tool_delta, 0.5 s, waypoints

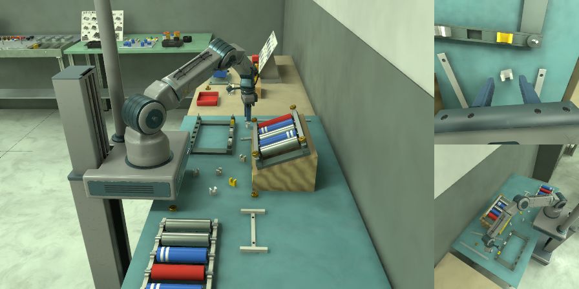R 126 727 1700, 0 100 0, -10 0 100, 44. Base. Camera 1637, -1 46 89, 100 3 0

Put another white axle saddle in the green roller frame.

R496501531500501485500 B500500500
